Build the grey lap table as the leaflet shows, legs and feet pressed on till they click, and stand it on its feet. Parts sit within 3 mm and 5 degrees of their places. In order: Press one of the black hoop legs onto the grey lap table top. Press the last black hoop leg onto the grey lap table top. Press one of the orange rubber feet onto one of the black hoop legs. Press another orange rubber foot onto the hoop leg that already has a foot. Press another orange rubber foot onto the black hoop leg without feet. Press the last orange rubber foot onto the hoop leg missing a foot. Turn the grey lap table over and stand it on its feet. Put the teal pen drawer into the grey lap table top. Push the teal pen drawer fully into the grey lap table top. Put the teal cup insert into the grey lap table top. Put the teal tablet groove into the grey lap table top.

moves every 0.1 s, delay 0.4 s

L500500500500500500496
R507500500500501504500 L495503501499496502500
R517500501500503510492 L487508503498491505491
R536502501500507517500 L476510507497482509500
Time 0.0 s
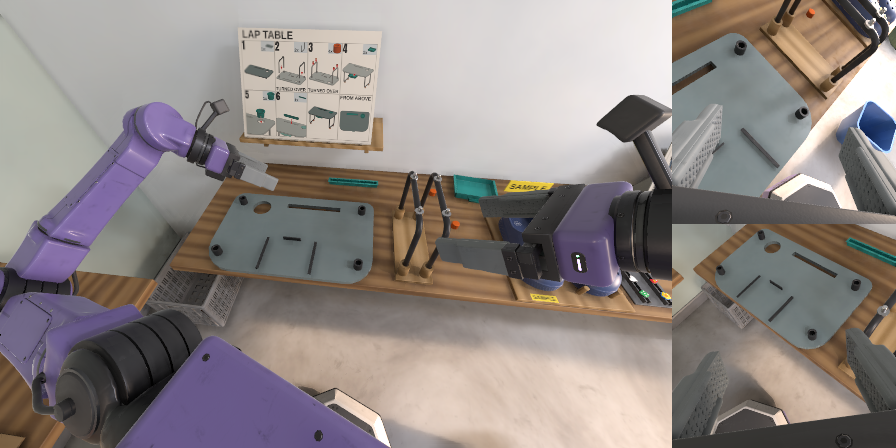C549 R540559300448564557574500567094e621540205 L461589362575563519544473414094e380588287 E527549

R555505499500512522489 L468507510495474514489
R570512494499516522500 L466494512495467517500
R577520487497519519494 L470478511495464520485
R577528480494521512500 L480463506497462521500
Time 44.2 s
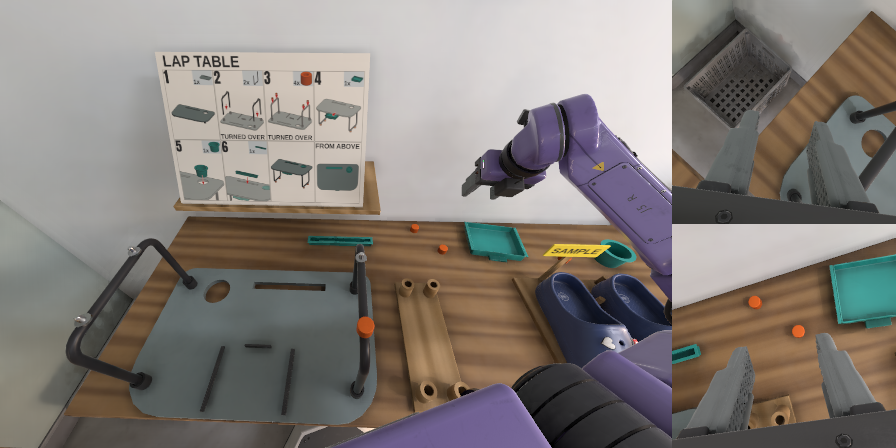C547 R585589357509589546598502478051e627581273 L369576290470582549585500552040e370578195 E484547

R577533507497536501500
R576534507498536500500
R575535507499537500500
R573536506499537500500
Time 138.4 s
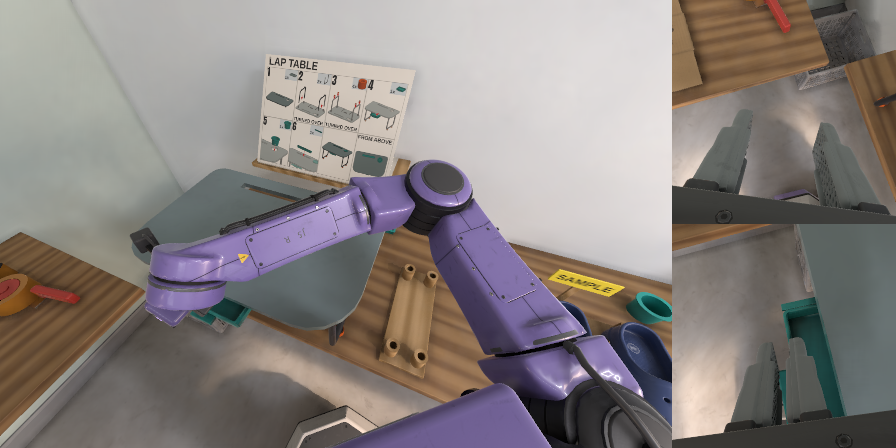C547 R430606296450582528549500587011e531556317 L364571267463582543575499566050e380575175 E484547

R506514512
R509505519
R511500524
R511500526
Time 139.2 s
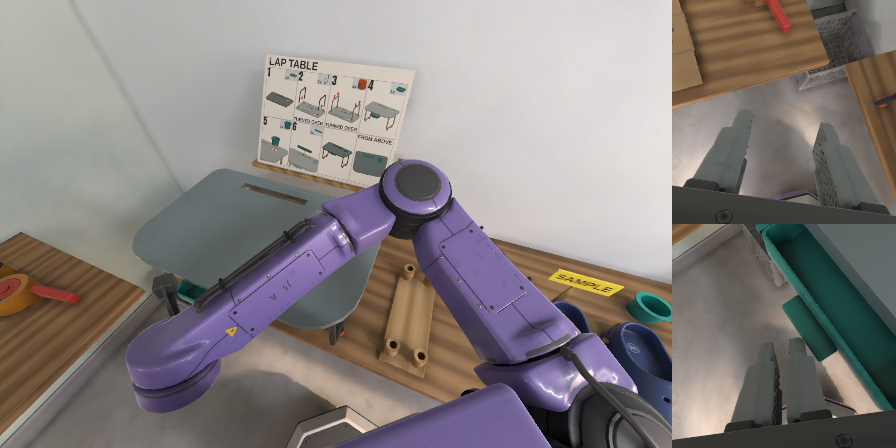C547 R436617293460582541573500569011e528557316 L364571267463582544575499566050e380575176 E484547

R502500504
hold
hold
hold
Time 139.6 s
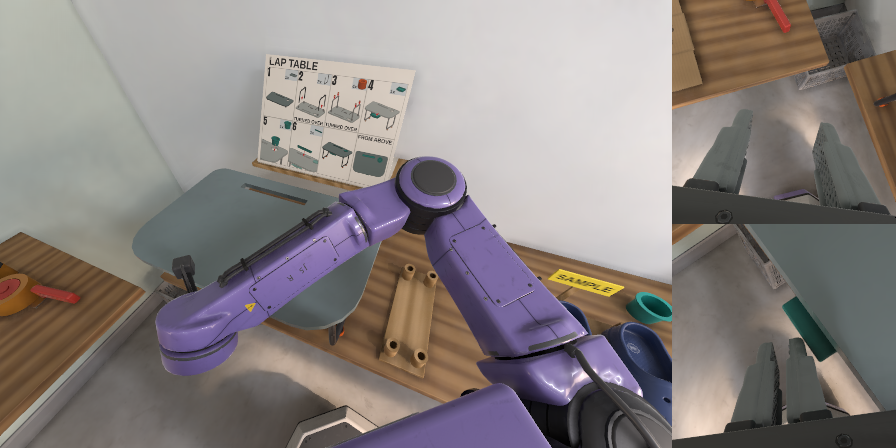C547 R438617299460582541572500569011e532557318 L364571267463582544575499566050e380575175 E484547

E492500
E468500
E437500
E409500
E401500
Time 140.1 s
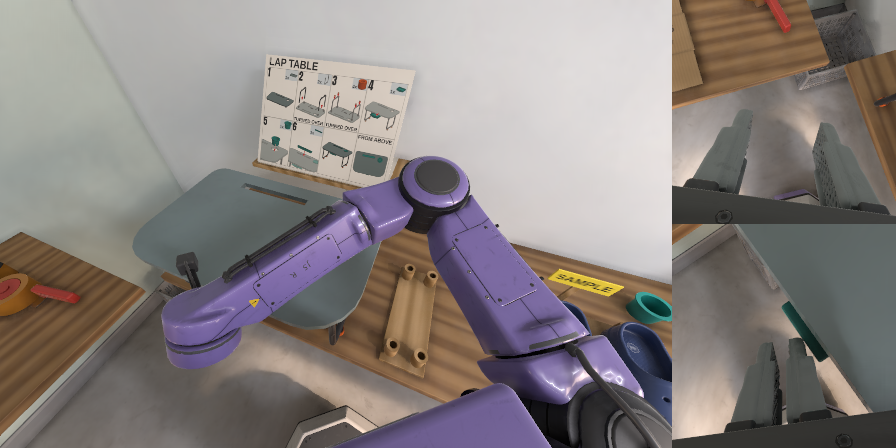C547 R439617300460582541572500569011e533557318 L364571267463582544575499566050e380575176 E484547

E414500
hold
hold
hold
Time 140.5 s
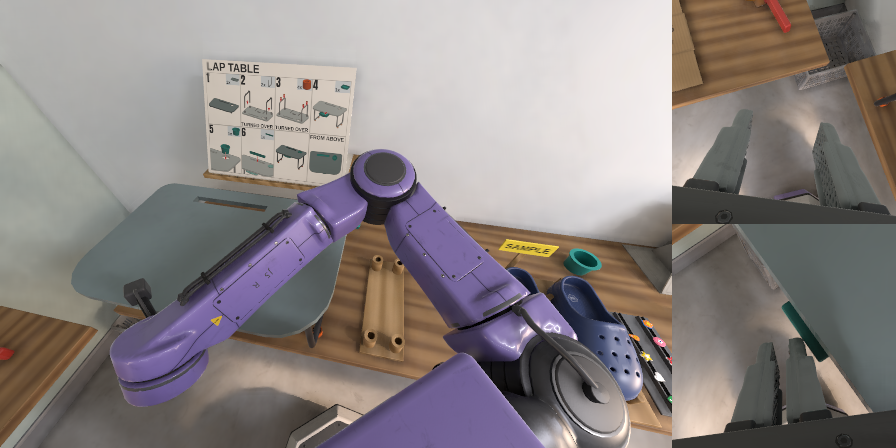C547 R424617284452582531554500584011e511557324 L359571234453582533557499582050e396575149 E470547

hold
hold
hold
hold
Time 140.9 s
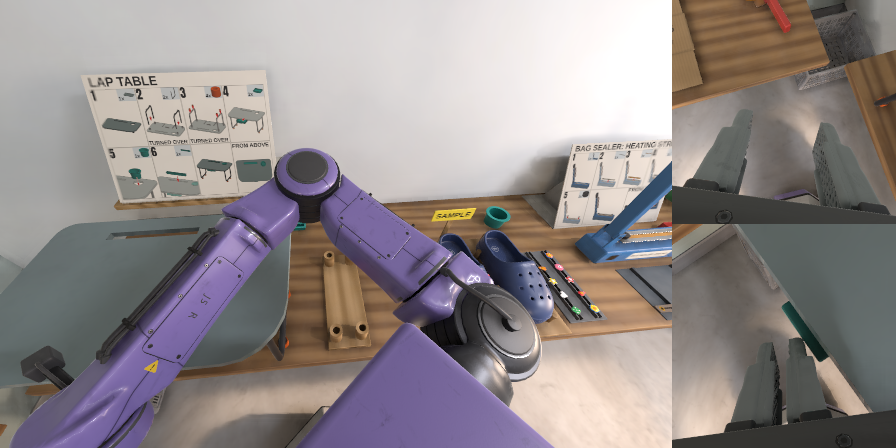C547 R413617264446582518532500595011e488557324 L362571200447582521536499593050e419575126 E456547

R505492490
R509483483500501498512
R512466486497506490500
R515455500493511482518
R526452519490516478500
R539458535489518479507
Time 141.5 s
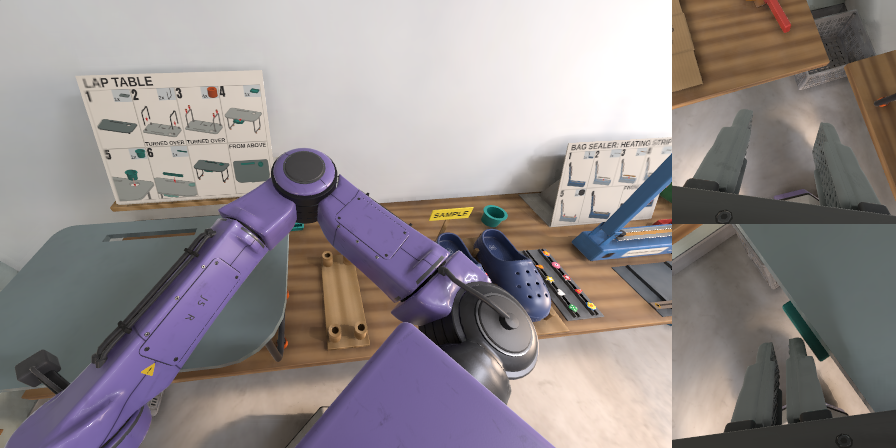C547 R414615261446582518532500595014e487556322 L363571200447582521536499593050e419575126 E456547

R551468547490518482500
R558477552491518486506
R562485553493517489500
R563490553494516491504
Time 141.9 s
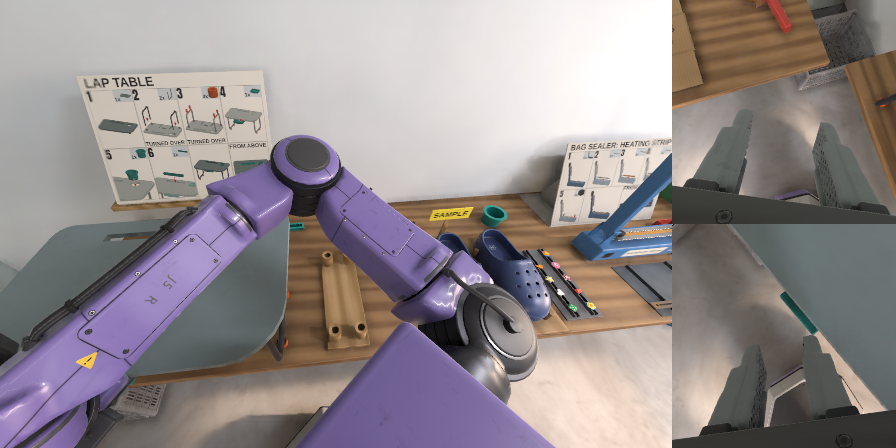C547 R421602265465592517545500589039e490549323 L363571200447582521536499593050e419575126 E456547

R563494553495516492500
R563497553495515493505
R563499552496515494500
R563501552496514495504
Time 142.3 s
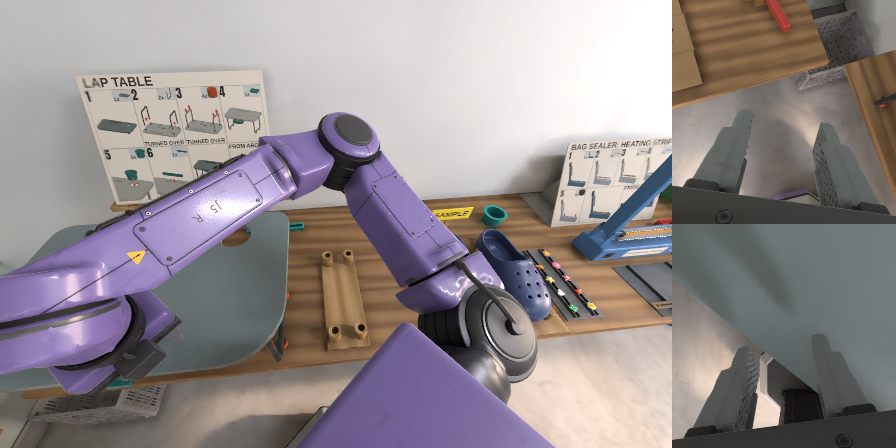C547 R437596278479597514559501581049e501548332 L363571200447582521536499593050e419575126 E456547

R563502551497514495500
R563503551497514496504
R564504551498514496500
R564505551498514497504
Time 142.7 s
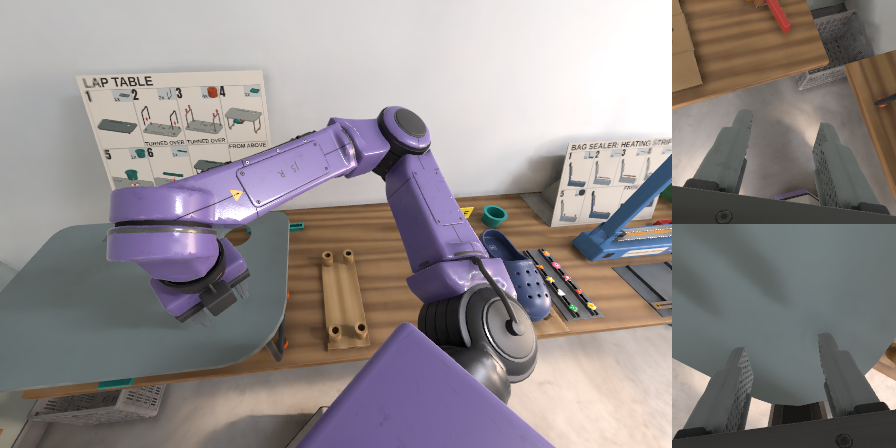C547 R459594297488599511573501568058e529551344 L363571200447582521536499593050e419575126 E456547

R564506551498514498500
R564507550498513498504
R564508549498513498500
R564509549499513498503
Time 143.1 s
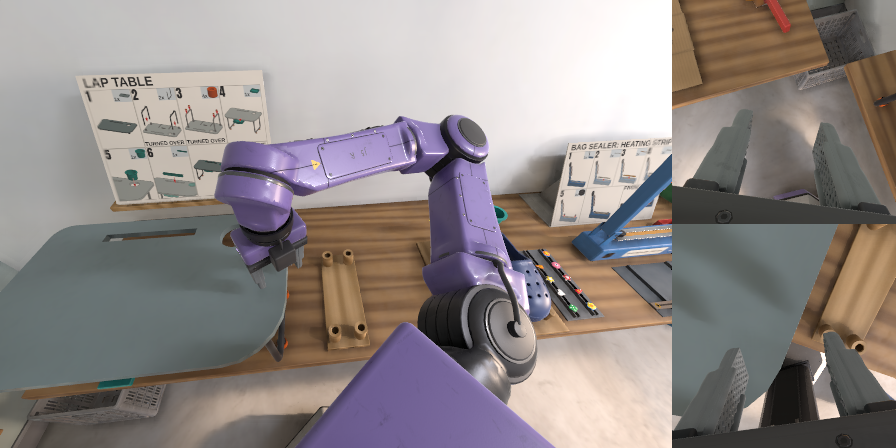C547 R476595311492599509581501558066e549555346 L363571200447582521536499593050e419575126 E456547

R563509549499513498500
R563510549500513499504
R564511548500513499500e544532458
R564512548501513499504e538526457
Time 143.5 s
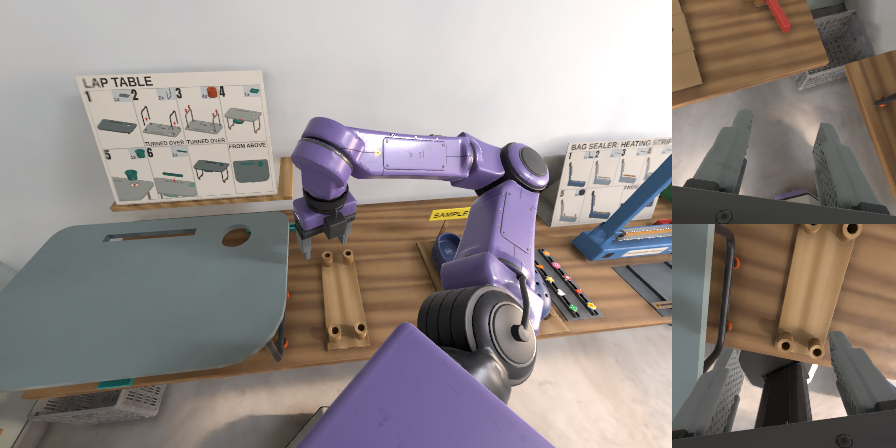C547 R498598329495600508590501545073e581567336 L363571200447582521536499593050e419575126 E456547

R565512548501513499500
R566512548501513499503
R566513548501513499500
R566514547502513499504
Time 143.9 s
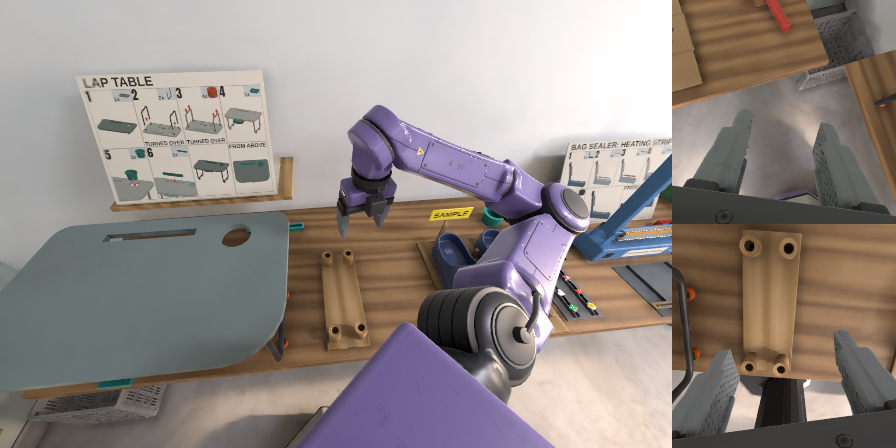C547 R518601345496600508595502532081e596578323 L363571200447582521536499593050e419575126 E456547

R566514547502513499500
R566514546503513499504
R567515546503513499500
R567516545503513499503
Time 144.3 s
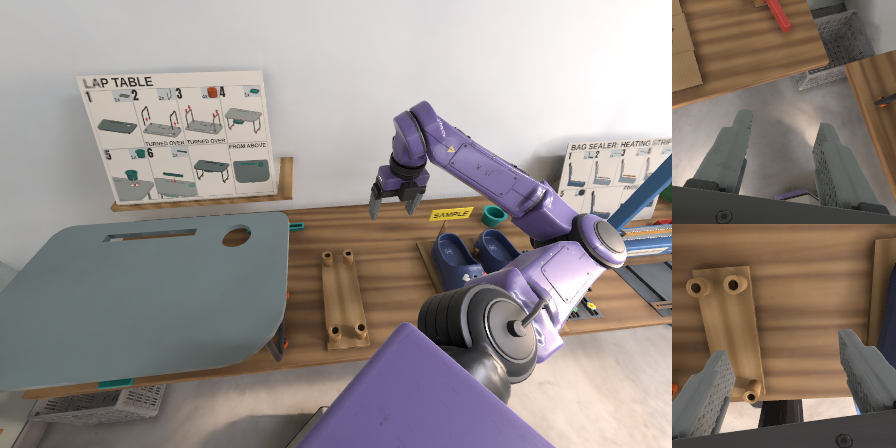C547 R538605360497600509598502518088e603582312 L363571200447582521536499593050e419575126 E456547

R568517545504513499500
R568518544504513499500
R568519544505514499500
R568519543506514498500
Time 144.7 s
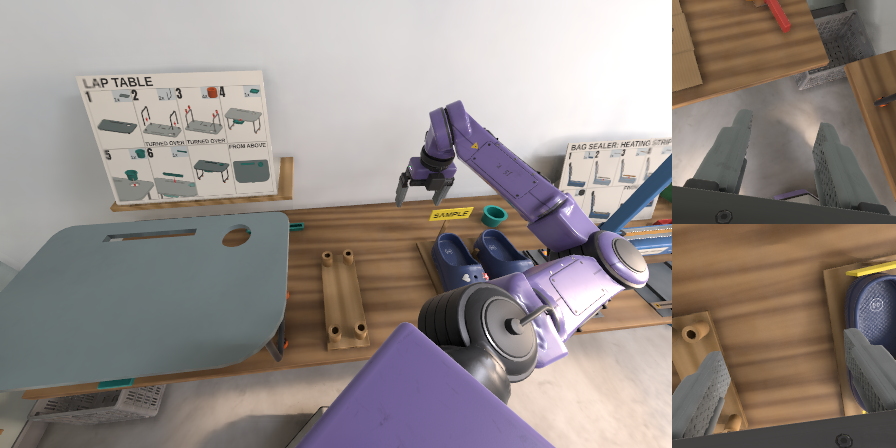C547 R555608373498599511600501506094e606584307 L363571200447582521536499593050e419575126 E456547

R569520542506514498500
R569520540507514498500
R570522539507514498500
R571523537508514497500
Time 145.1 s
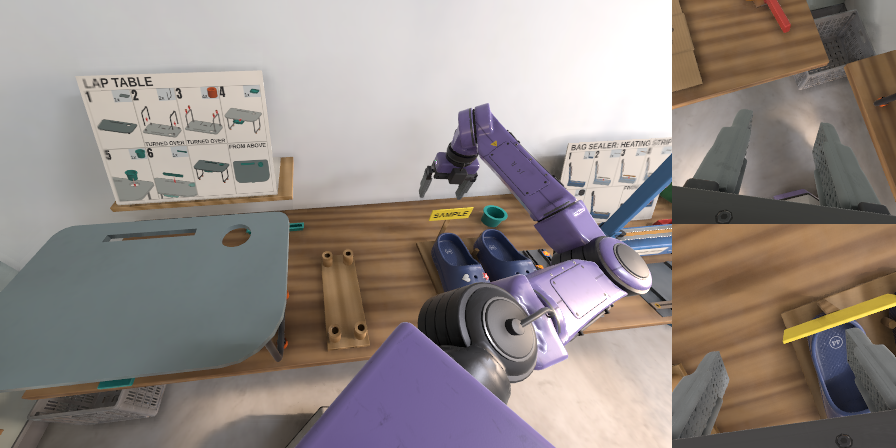C547 R579615388500599515599501490094e606586305 L363571200447582521536499593050e419575126 E456547

R572524535509514496500
R572525533510514495500
R573527529512515495500
R574529524513516494500
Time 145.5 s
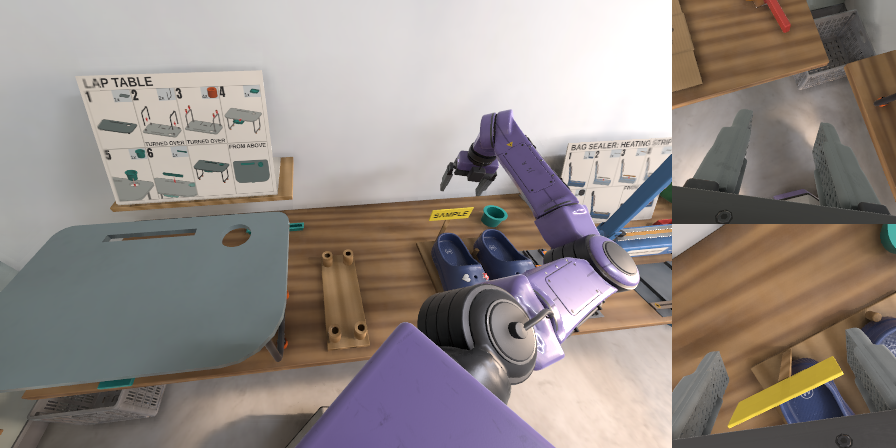C547 R600621401504598521597501475094e605587308 L363571200447582521536499593050e419575126 E456547

R574533515516517492500
R571534506517516490500e500521488
R559533495518513489500e505527474
R545527487516509490500
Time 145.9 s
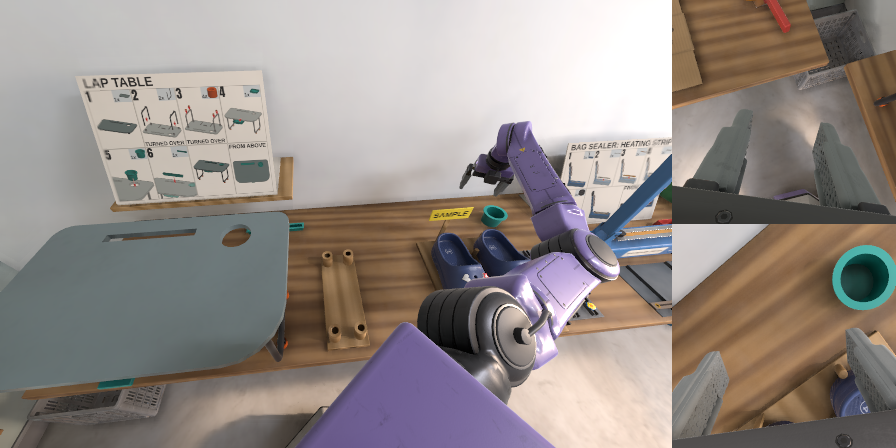C547 R620628410511595529593501462094e603588311 L363571200447582521536499593050e419575126 E456547

R527518487511505492500
hold
hold
hold
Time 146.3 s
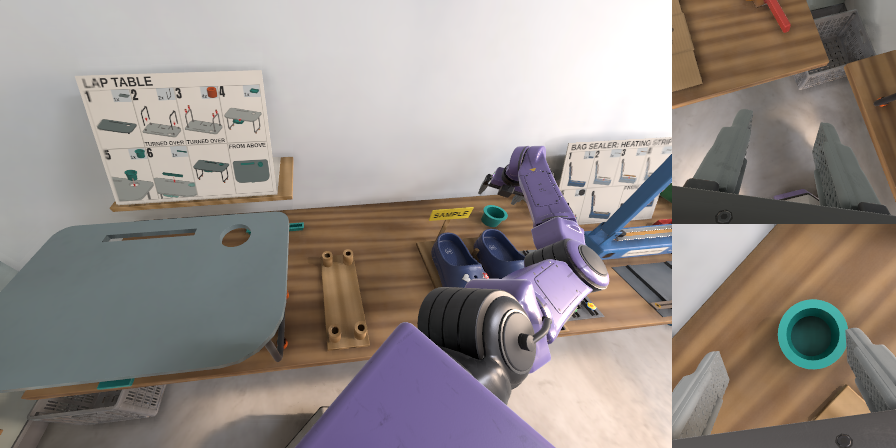C547 R641638412526587542585500447094e602594310 L363571200447582521536499593050e419575126 E456547

hold
hold
R503511504
R506521509
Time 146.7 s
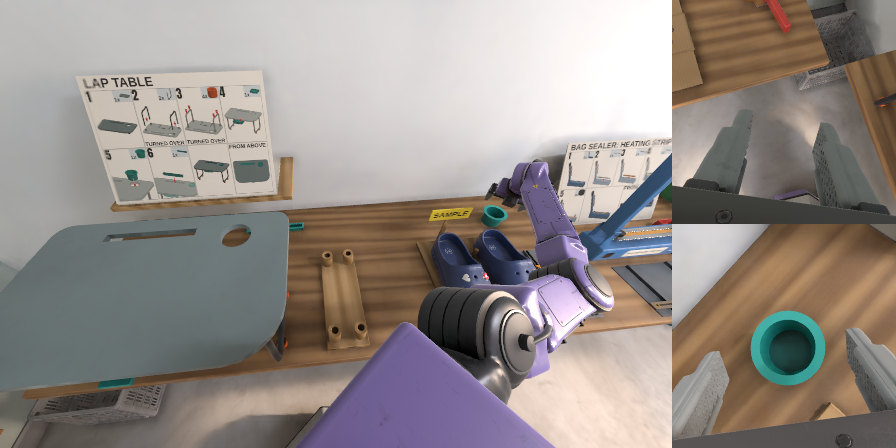C547 R646642410532582547583500445094e603599304 L363571200447582521536499593050e419575126 E456547

R508531513
R509535514501501500500
R507532511
R505527507
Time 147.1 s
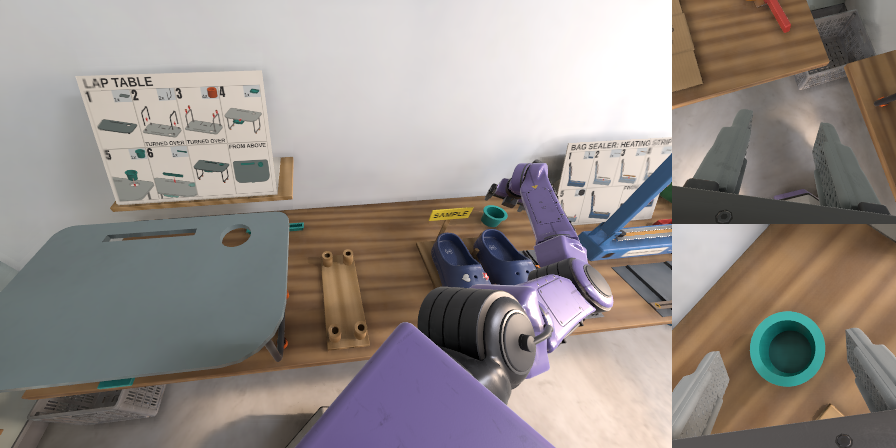C547 R646644411532582547583500445094e603599305 L363571200447582521536499593050e419575126 E456547

R502516503
R501509501
hold
hold
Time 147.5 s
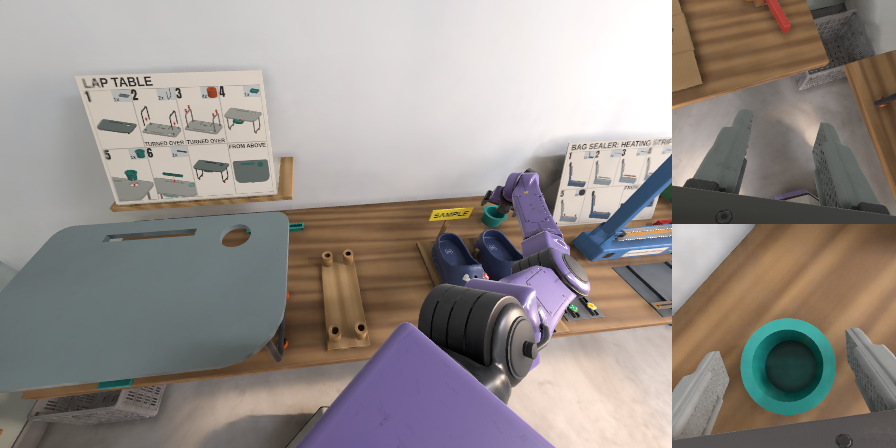C547 R649655414532582548583500444094e599601311 L363571200447582521536499593050e419575126 E456547

hold
R500499500500500500466
hold
hold
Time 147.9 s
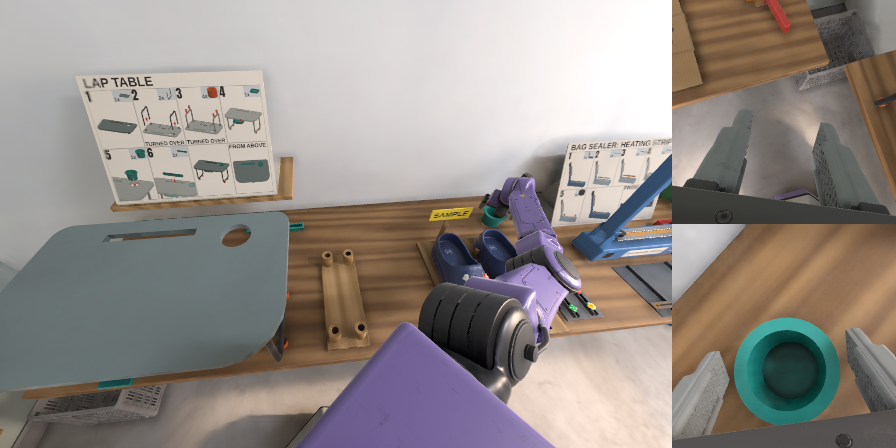C547 R649657415532582548583500444094e598601312 L363571200447582521536499593050e419575126 E456547

hold
R500500500
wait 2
R494486505500496500500
R487471509500492500500
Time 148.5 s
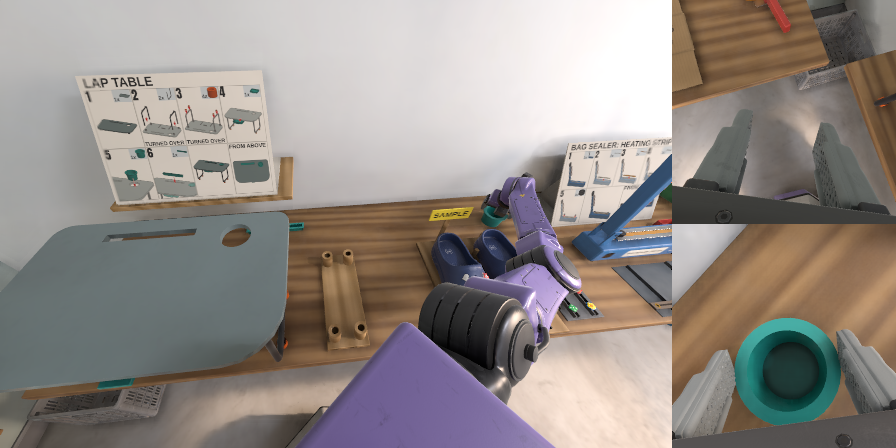C547 R649657415532582548583500444081e598601312 L363571200447582521536499593050e419575126 E456547

R473453512500486500500
R460444510500483500500
R448441505500480500500
R440443500500479500500
R435448494499478500500
R432453490499478501500
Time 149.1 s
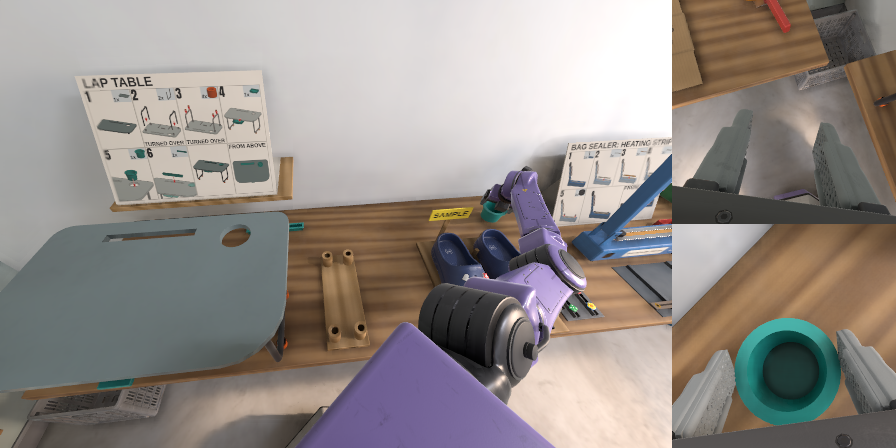C547 R646650417529582550587500450081e599599311 L362571200447582521536499593050e419575126 E456547

R430457486499479501500
R428460483500479501500
R426462481500479501500
R426465479500479500500
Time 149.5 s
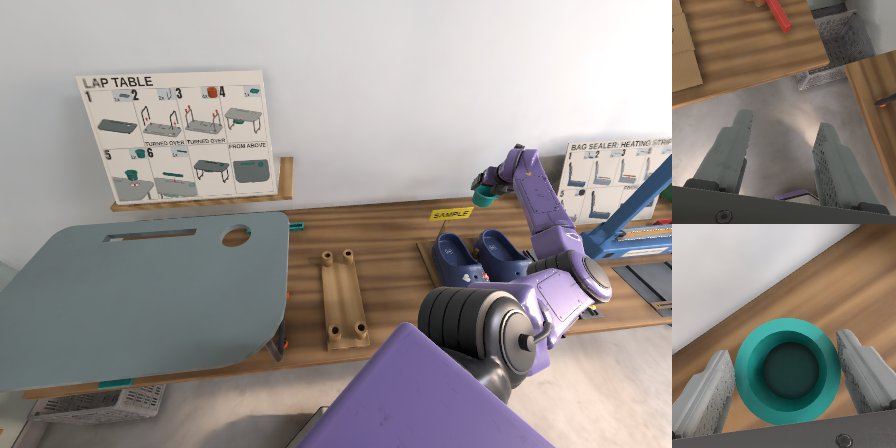C547 R626630417516582556596500473081e604596304 L363571200447582521536499593050e419575126 E456547

R425467477499479500500
R425469476499480500500
R424470475499480501500
R424472474499480501500
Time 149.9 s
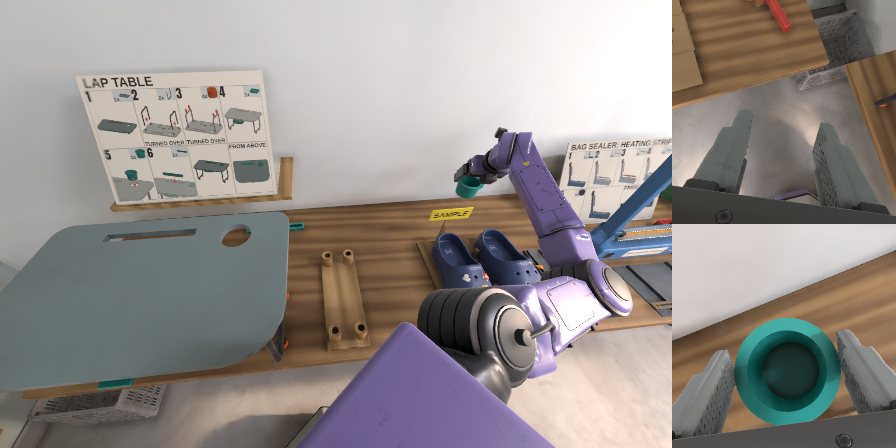C547 R606619413504582558600500493081e606595300 L363571200447582521536499593050e419575126 E456547

R424474472499480501500
R424475471500480501500
R423476470500480501500
R423477470500480501500
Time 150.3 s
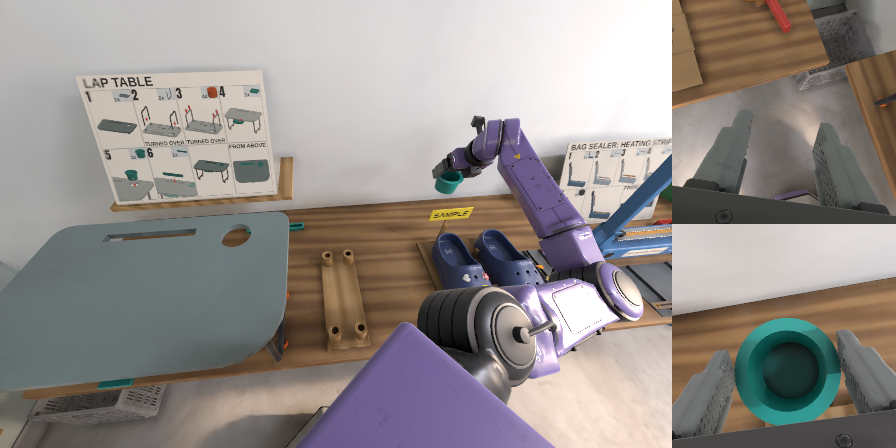C547 R583608406492582557599499515081e607594299 L363571200447582521536499593050e419575126 E456547

R423478469499480500500
R423479469499480500500
R423480468500480500500
R424481467500480501500
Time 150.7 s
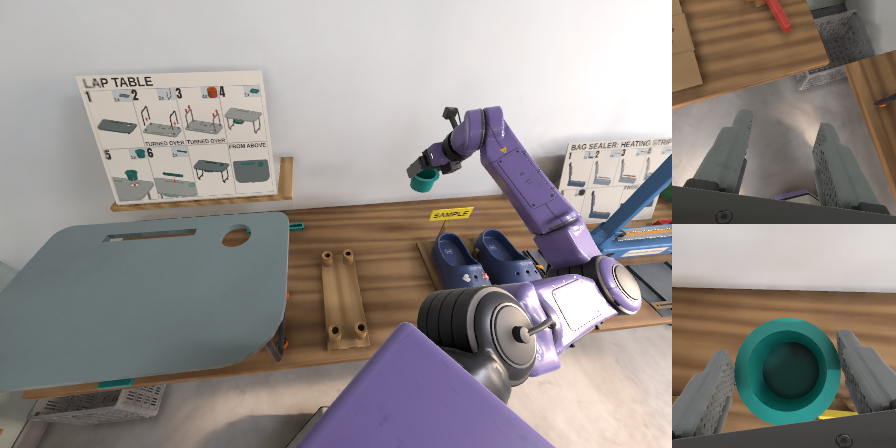C547 R559600397480582554594500535081e606592301 L363571200447582521536499593050e419575126 E456547

R424483466500480501500
R424483465500481501500
R424484465500481501500
R424486464500481501500
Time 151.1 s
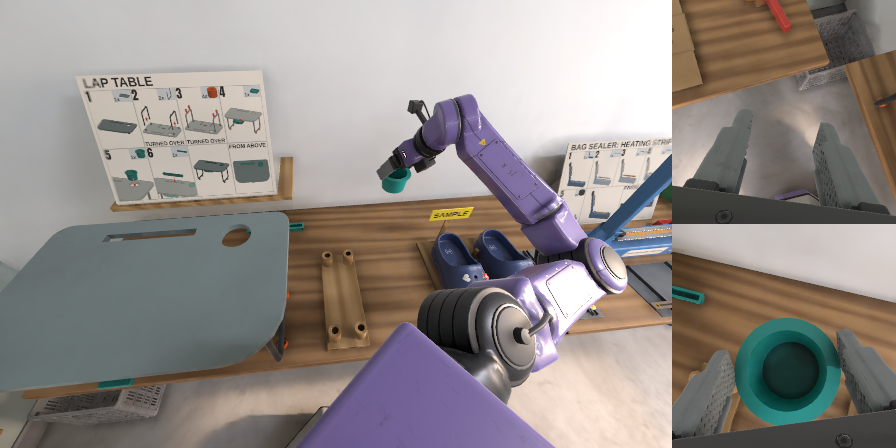C547 R534593387469582548584500555081e604589309 L363571200447582521536499593050e419575126 E456547

R424487464500480501500
R424489463500480500500
R424490462500480501500
R425491461499480501500
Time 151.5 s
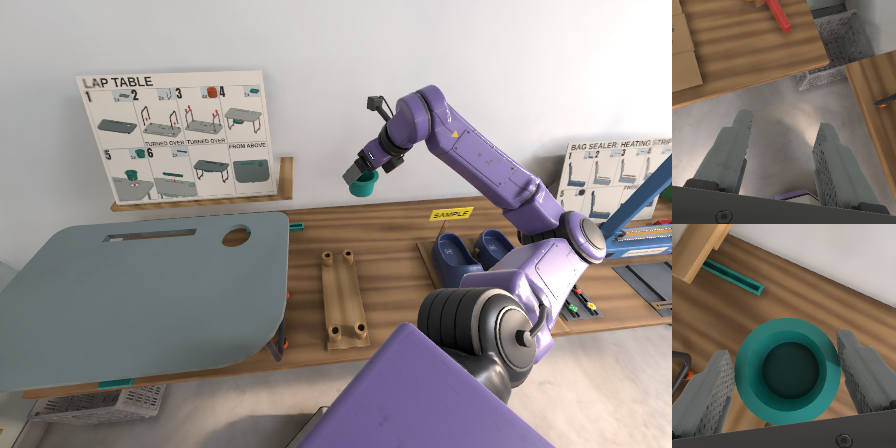C547 R508587375458582539569500573081e596581322 L363571200447582521536499593050e419575126 E456547

R425494460499480501500
R426497459499479501500e451469527
R427501458500479501500
R430505457500479501500
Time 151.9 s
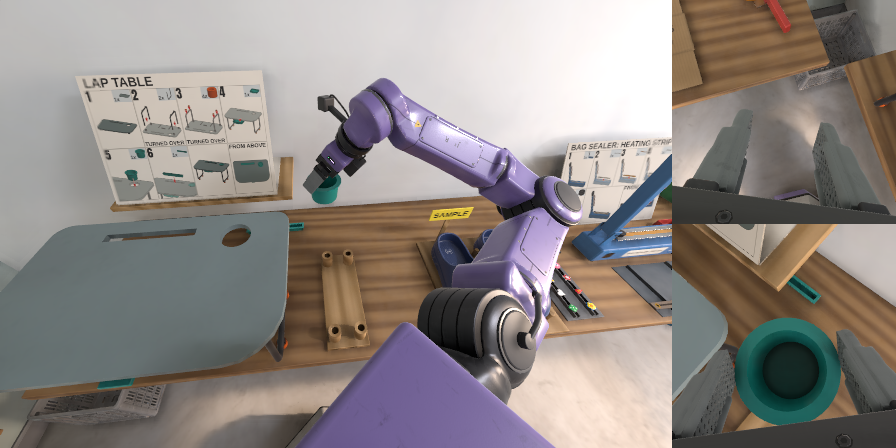C547 R484584363451582530551500586081e585569333 L363571200447582521536499593050e419575126 E456547

R442510462500482501500
R456513469500486501500
R474511480
R488506490
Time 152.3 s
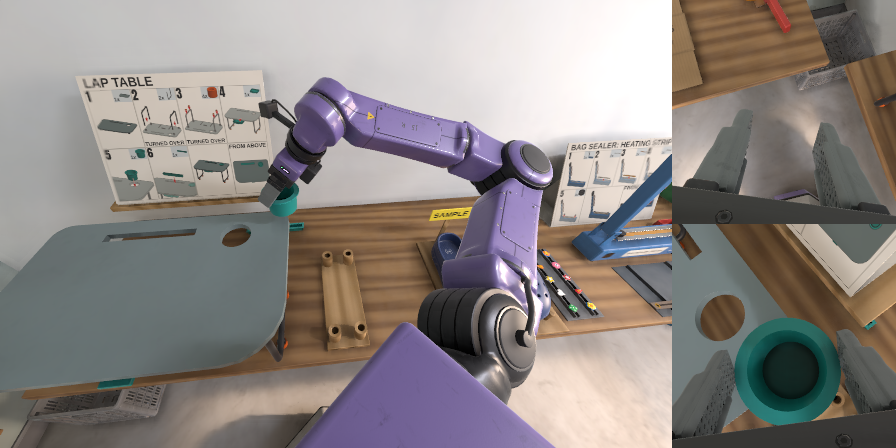C547 R464583352447582519534500594081e573561340 L363571200447582521536499593050e419575126 E456547

hold
hold
hold
hold
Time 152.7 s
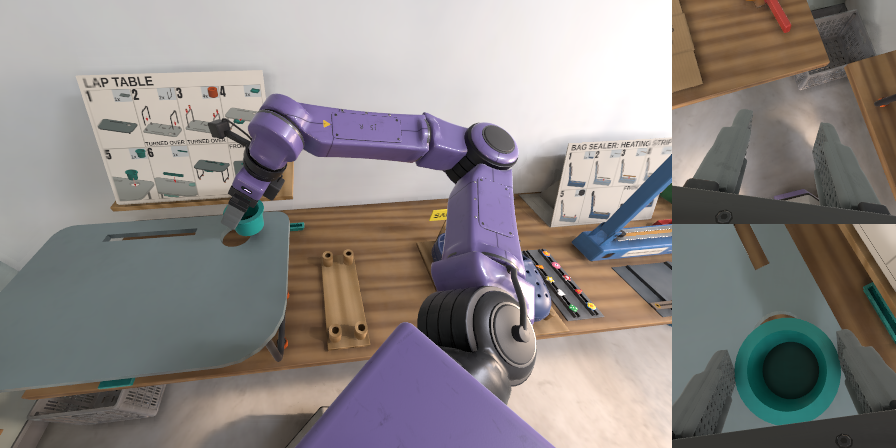C547 R448587341444582510517500599081e561557344 L363571200447582521536499593050e419575126 E456547

R492503501
R485507502
R478511503500500501500
R477512503
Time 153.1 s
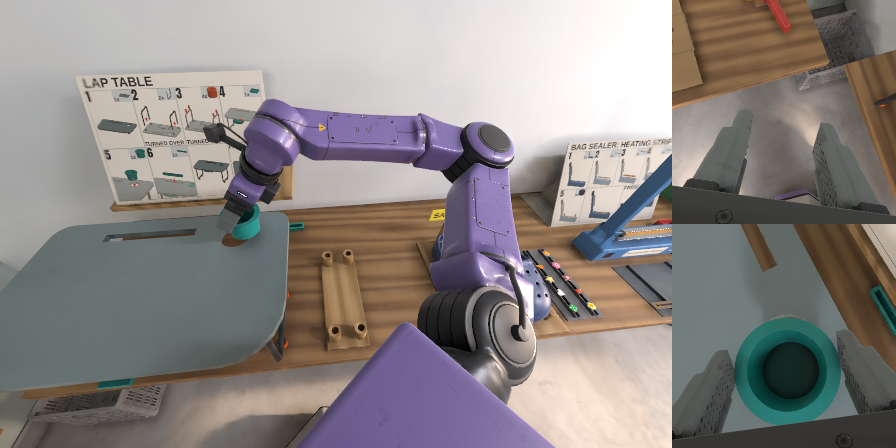C547 R447587340443582509516500599081e560557344 L363571200447582521536499593050e419575126 E456547

R483513503
R491515501
R498517501
R500520500
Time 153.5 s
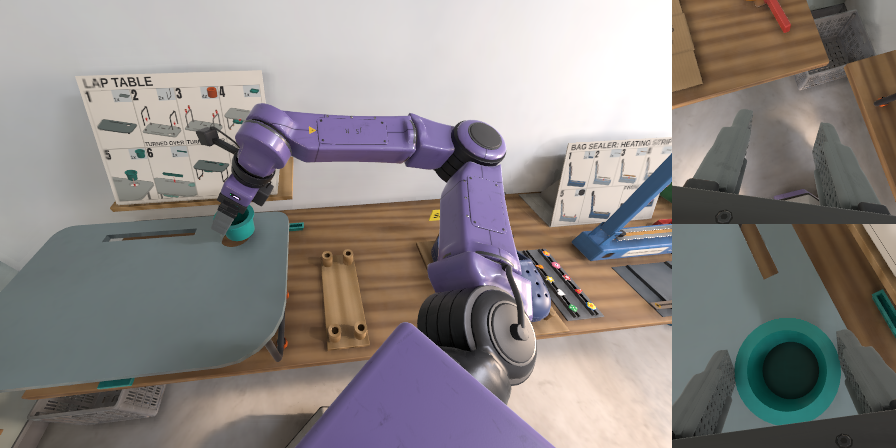C547 R442589340443582509516500599081e556556345 L363571200447582521536499593050e419575126 E456547

R501522500
R500523500
R500521500
R500516500
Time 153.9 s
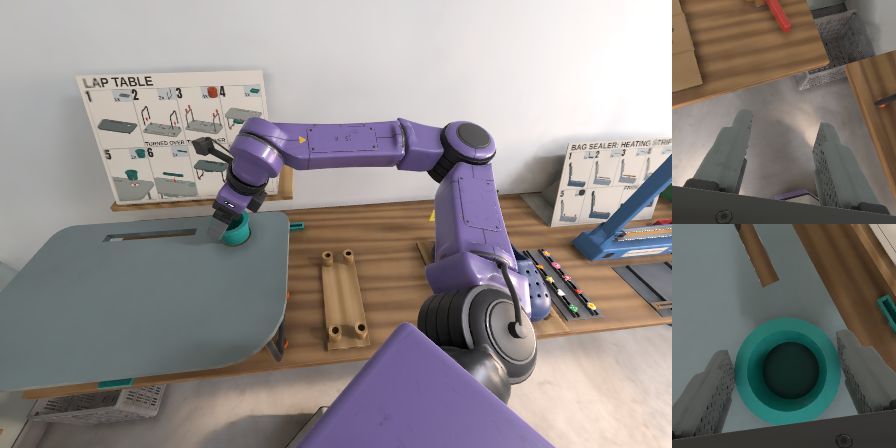C547 R439595341443581509516500599081e553558346 L363571200447582521536499593050e419575126 E456547

R501510500
R501507500
hold
hold
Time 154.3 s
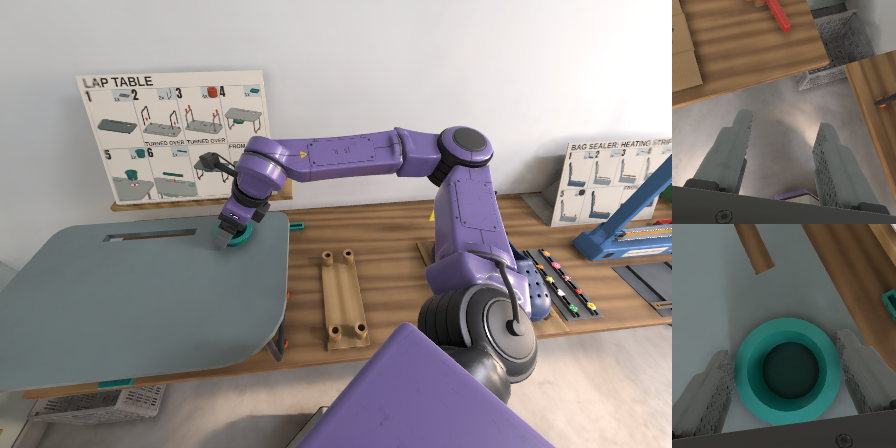C547 R439602341443581509516500599081e554560346 L363571200447582521536499593050e419575126 E456547

hold
R500500500500500500514
R500500500500500500512
hold
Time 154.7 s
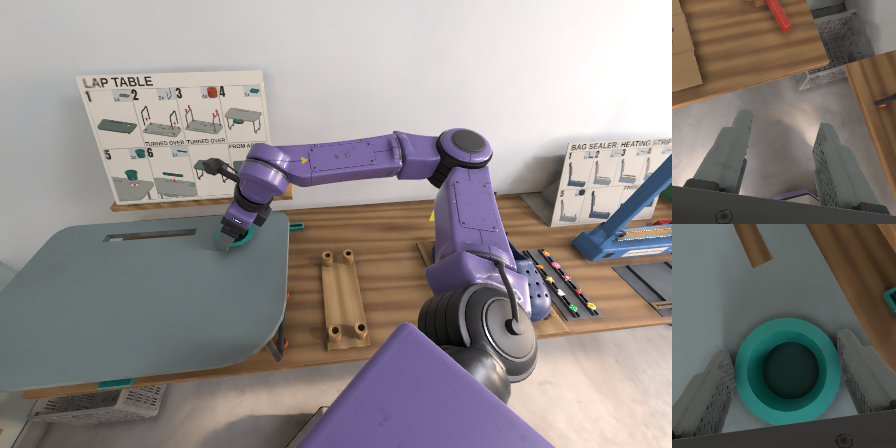C547 R439604341443581509516500599081e554560346 L363571200447582521536499593050e419575126 E456547

hold
R500498500
R501487500
R504475502500500499494
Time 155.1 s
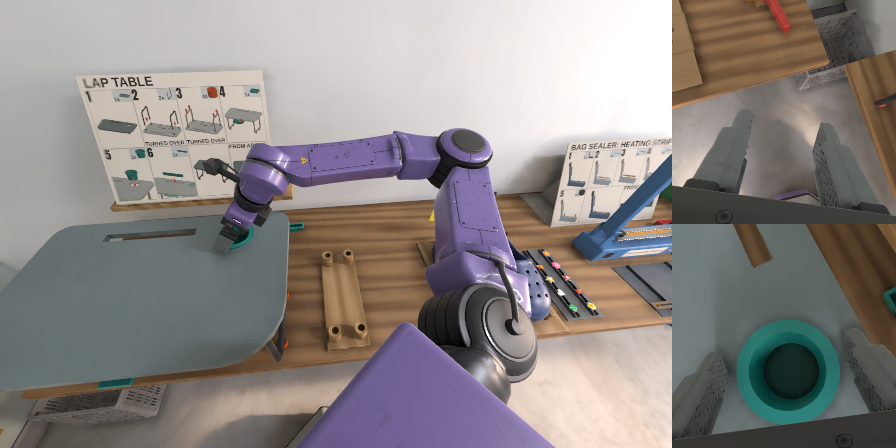C547 R439604341443581509516500599093e554560347 L363571200447582521536499593050e419575126 E456547

R521468510499501498500
R540468520499503496493
R556476530499503495500
R563485538499502495493
R563497544
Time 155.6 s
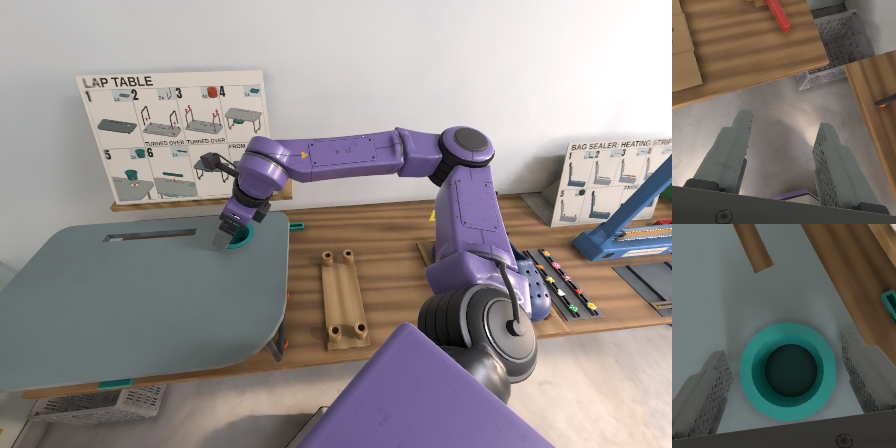C547 R440598342443582509516500599087e555559346 L363571200447582521536499593050e419575126 E456547

R559508548499499499493
R553520550500498501500
R547529552500496503493
R540538552501495504500
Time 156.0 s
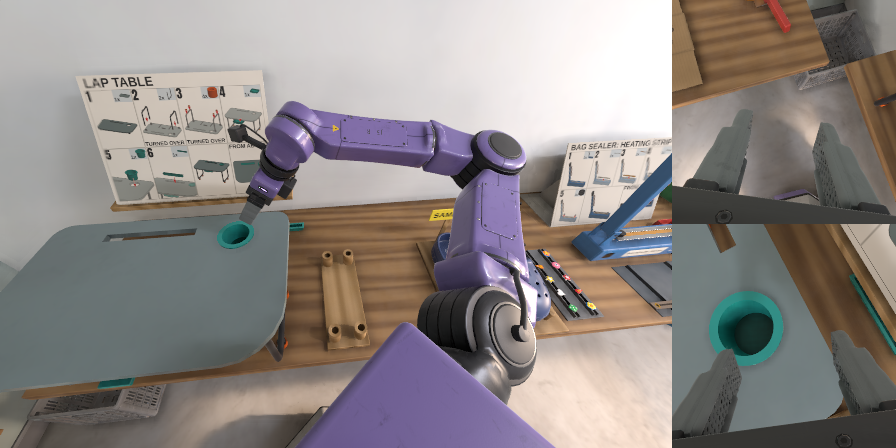C547 R458592352447584510519500598073e569561342 L362571200447582521536499593050e419575126 E456547

R533544552501494505493
R525550550501494507500
R518554549501493508500
R511558546502493509500
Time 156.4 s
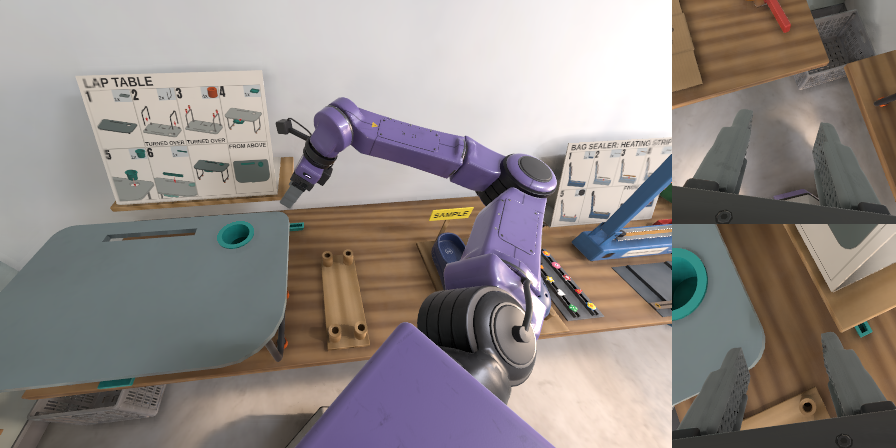C547 R474599368445583508515501599059e582569336 L363571200447582521536499593050e419575126 E456547

R505561544502492510500
R497562541501492511500
R490563538501491512503
R481563534501491513500
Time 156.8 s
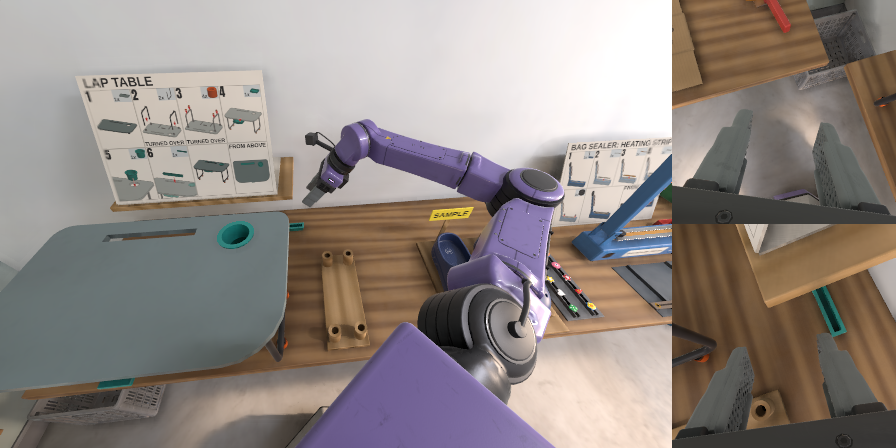C547 R480615384438578504507501600052e584573335 L363571200447582521536499593050e419575126 E456547

R475561530501492513495e449522524
R472552523500493511500e451528519
R474541516500495508500e457527514
R482526508500497505500
